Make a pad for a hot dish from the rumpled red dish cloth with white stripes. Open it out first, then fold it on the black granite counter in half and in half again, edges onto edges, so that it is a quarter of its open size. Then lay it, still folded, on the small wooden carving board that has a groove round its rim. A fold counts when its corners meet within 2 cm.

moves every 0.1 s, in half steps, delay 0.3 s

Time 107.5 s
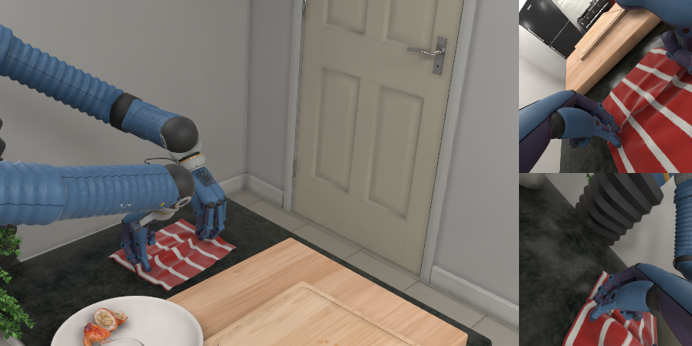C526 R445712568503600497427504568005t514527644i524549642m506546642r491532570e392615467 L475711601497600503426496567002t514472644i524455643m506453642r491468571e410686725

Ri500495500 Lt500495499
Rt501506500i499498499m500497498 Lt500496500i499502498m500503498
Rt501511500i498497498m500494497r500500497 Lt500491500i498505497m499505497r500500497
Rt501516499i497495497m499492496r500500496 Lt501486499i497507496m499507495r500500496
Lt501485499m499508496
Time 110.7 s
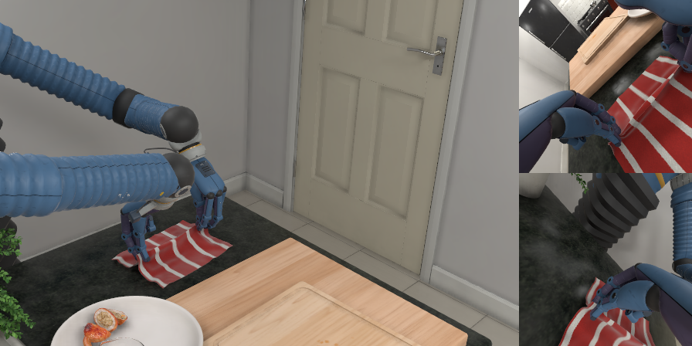C526 R444705568503600498427504568000t514529644i523543642m505543643r491536557e391612466 L475705601497600503427496568000t515470644i524458642m506457643r491464558e412683725

hold
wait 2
L496498500
hold
hold
L498496502
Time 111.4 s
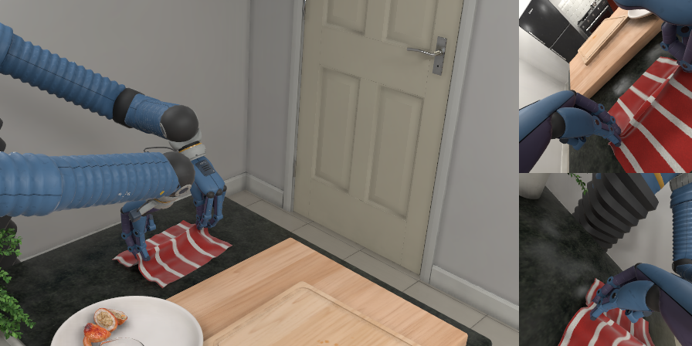C526 R445705568503600498427504568000t514529644i523543642m505543643r491536557e391612466 L475705601497600503427496568000t515470644i524458642m506457643r491464558e412683725

hold
R496492504 L496492504
R493484509500502500500 L495484508
R485470515 L489470515500502500500
R478454524500504500500 L482454521500504500500
R470440532500506500500e498474500 L476440528500506500500
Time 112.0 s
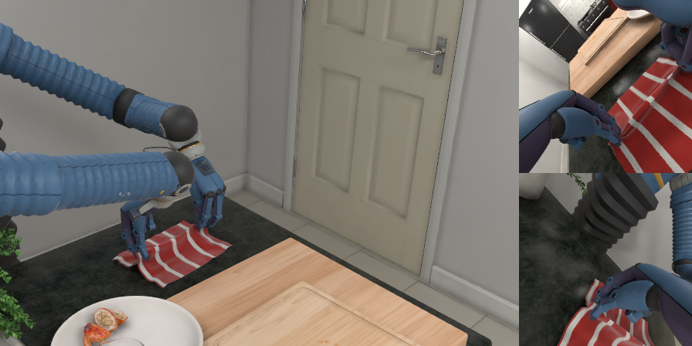C526 R444705568503600498427504568000t514529644i523543642m505543643r491536557e391612466 L474704601497600503427496568000t515470644i524458642m506457643r491464558e412683725

R463430539500508500500 L472430532500508500500
R461430541500508500500 L473430534500508500500
R465438537500508500500 L476436530500508502500
R472452528500506500500e500480502 L480452524500506502500
R479468520500504502500e504486506 L485466515
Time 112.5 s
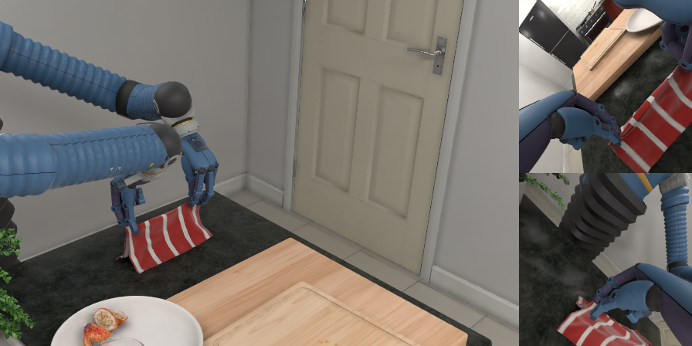C526 R436689577503600497431504572000t514529644i523543642m505543643r491536557e390605465 L469689608498600503431497572000t515470644i524458642m506457643r491464558e413677732

R487480513e507492508 L491480511500502500500
R492492507500502500500 L496492506
R496496504
R498496502
hold
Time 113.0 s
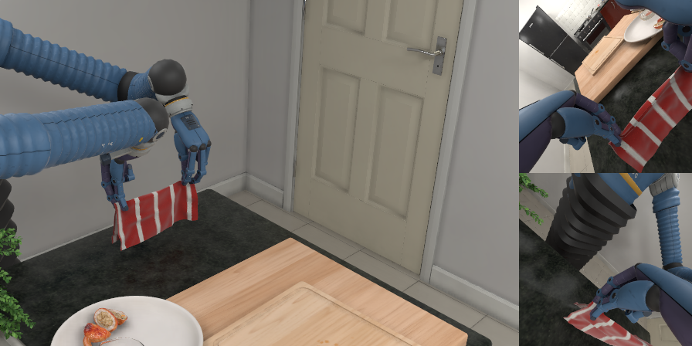C526 R432682581502600497433504574000t514529644i523543642m505543643r491536557e390601466 L466682611498600503433496574000t515470644i524458642m506457643r491464558e413673735

hold
hold
hold
hold
hold
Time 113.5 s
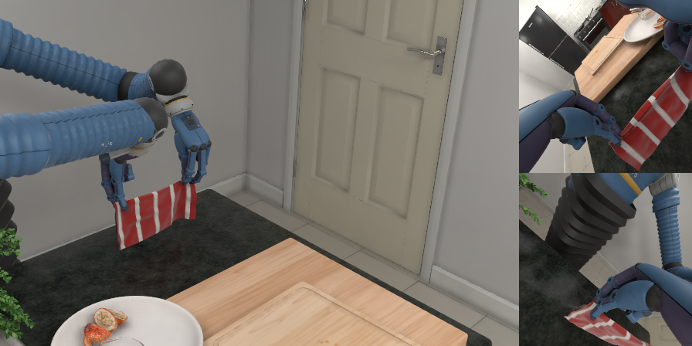C526 R432682581502600497433504575000t514529644i523543642m505543643r491536557e389601466 L466682611497600503433496574000t515470644i524458642m506457643r491464558e413673735

hold
hold
hold
hold
hold
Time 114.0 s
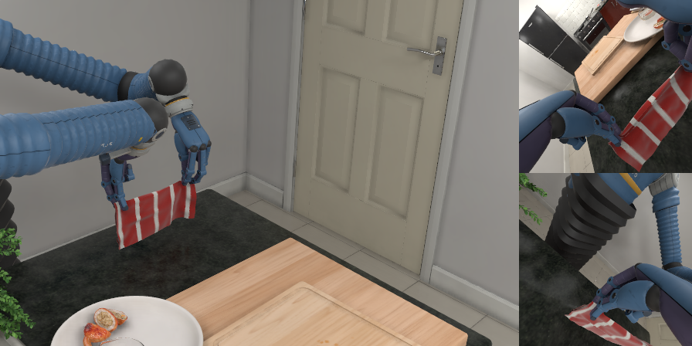C526 R432682581502600497433504575000t514529644i523543642m505543643r491536557e389601466 L466682611497600503433496574000t515470644i524458642m506457643r491464558e413673735

hold
hold
hold
hold
R502504498 L502504498
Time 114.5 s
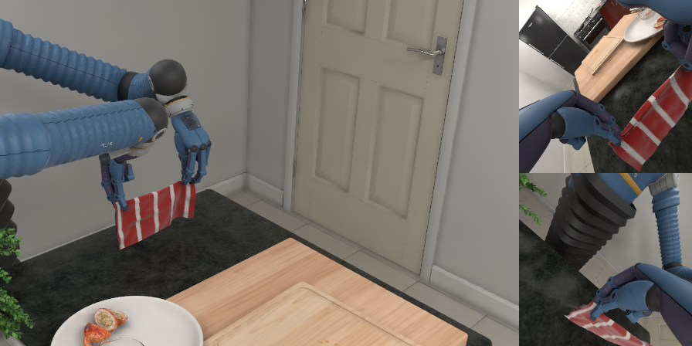C526 R432682581502600497433504575000t514529644i523543642m505543643r491536557e389601466 L466682611497600503433496574000t515470644i524458642m506457643r491464558e413673735

R509514491 L507514491
R518526479 L519526481
R528534468502500502500 L528534468502500502500
R539540457504500504500 L539540455504500504500
R546544450506500506500e498532494 L546544448506500506500
R548546446509500509500e502532500 L548546446509502507500
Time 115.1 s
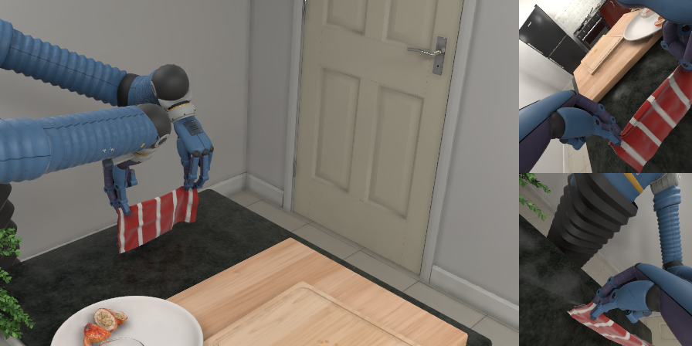C526 R435686578502600497433503575000t514529644i523543642m505543643r491536557e389605465 L469686608497600503433496574000t515470644i524458642m506458643r491464558e414675731

R546544448511500511500 L546546448511500509500e526492424
R543548453513500511500 L543548453513500509500
R539538459513500509500 L541536459513500509500
R529542466511500509500 L528542468511500509500
R522534474509500507500 L520532474509500507500
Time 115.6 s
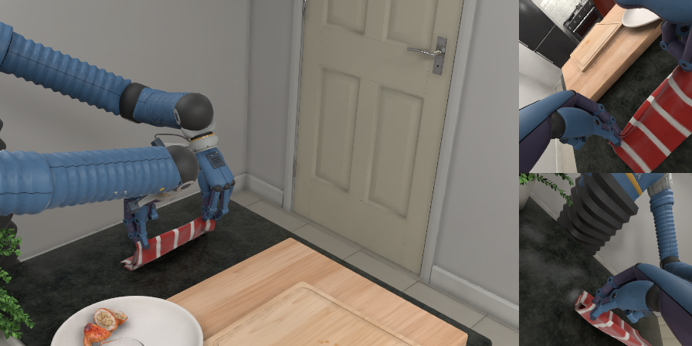C526 R446699566495600505434493574000t514529644i523543642m505543643r491536557e388612463 L479699596490599510434485574000t515470644i524458642m506458643r491464558e419676716

R515522485506500506500 L515520483506500504500
R507512491504500504500 L509510491504500502500
R502504498 L502502498
L500498502500500500500
R498496502
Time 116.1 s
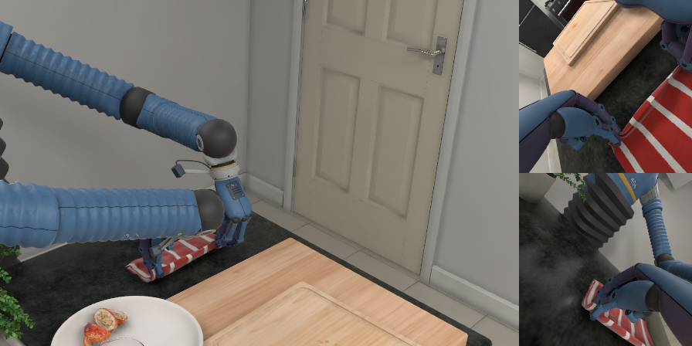C526 R454708557487598515435480573000t514529644i523543642m505543643r491536557e389620464 L487708587482596520436473572000t515470644i524458642m506458643r491464558e423673701

L498496502
hold
hold
Rt502512500i499497498m500496497r500499501 Lt501488500i498504498m500504497r500501501
Rt501501501i501509500m501508499r500497505 Lt500500501i500491500m500491499r500503505
Rt501488500i501517500m501521500r500496511 L498496502t500513501i501480501m500479500r500501508
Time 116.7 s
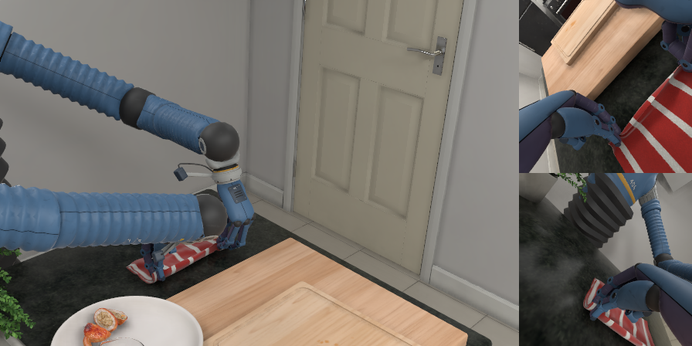C526 R454709557486598516435479573000t514529644i523543642m505543643r491536557e389621464 L488709587481596521436472572000t515470644i524458642m506458643r491464558e423673699

Rt501482500i500519500m500524500r500498509 Lt500519500i501477501m500476500r500503510
Rt500484499i500518500m500519500r500499507 Lt500516499i500483499m500482500r500502508
Rm500508499 Li499490499
Rr500499502
hold
hold
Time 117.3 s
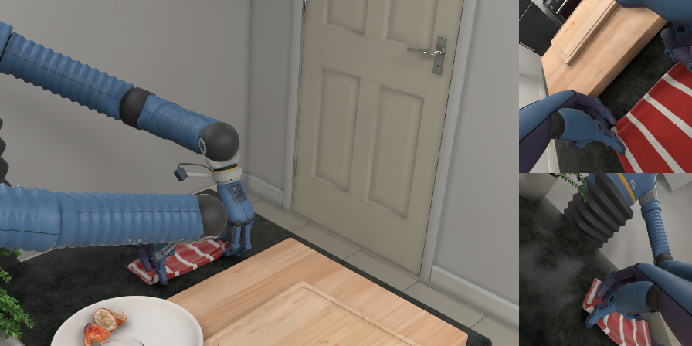C526 R454709557486598516435479573036t515515644i524565642m506568643r491532568e389621464 L488709587481596521436472572037t515485645i525435643m506433642r491468569e423673699

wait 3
R498494500
R498492500498500498500 L498492502
R496482500496500498500 L498482502498500498500
R496468498494502496500 L496466506494504494500
R498454498492510495500e489474491 L491454513491510493500e502498506
R500446502489520493500e485468487 L480448522489520493500e499494534
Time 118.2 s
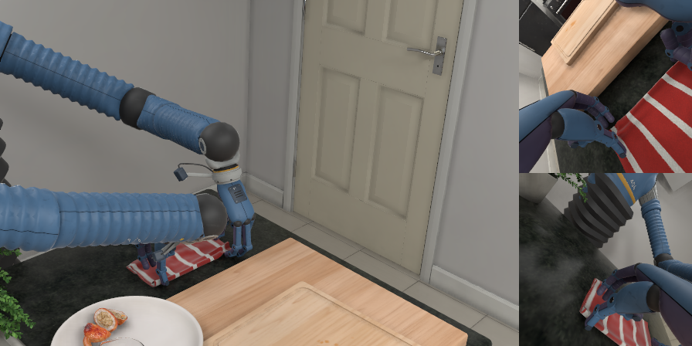C526 R454709556487598515435480573041t515514644i524570642m506570642r491531570e389620464 L488709587481596520436472572041t515487644i524430642m506430642r491468570e424672699

R506448504487532493500e481470485 L462450527488532495500e496494548
R513456507488542495500e481474485 L451456536488542495500
R519462511490550495500e481478485 L441464537488550495500
R521468510490554495500e481472487 L435468539486554497500
R519470511490554495500 L435470537488554497500
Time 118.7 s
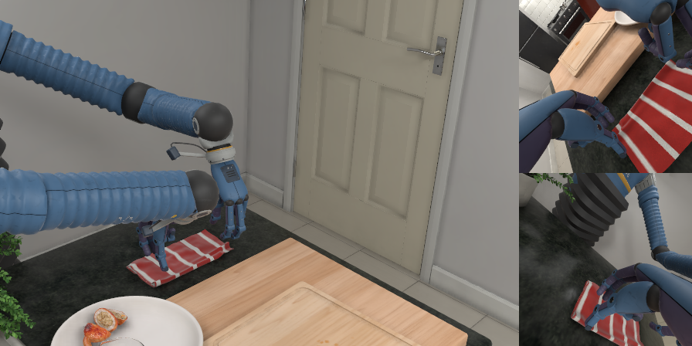C526 R456698556493600507448490585041t515514644i524570642m506570642r491531570e384612460 L483697591490599514449483584042t515487644i524430642m506430642r491468570e422671711

R519476513490554497500 L434480533490554499500
R523472516492554499500 L442474522490554497500
R525478518496554500500e505466508 L449480512492556497500
R526486520498554502500 L456486499494556496500
R526490524502554506500 L463490487494556496500
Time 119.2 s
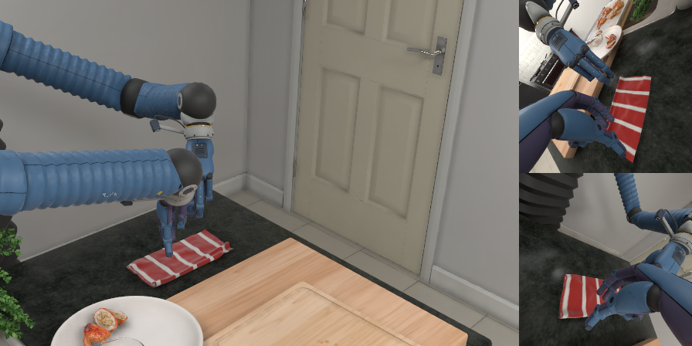C526 R462690558498600499495501600041t515514644i524570642m506570642r491531570e380604458 L467690599500600506494494600042t515487644i524430642m506430642r491468570e418674724

R526494526505554508500 L466494478494556494500
R528494526504556506500e522462524 L468494476496556494500
R526492524504552506500e520470521 L468494478496552494500
R522492522504546504500e517492515 L473494484496544494500
R515496519502536504500e515504511 L477496488498534496500
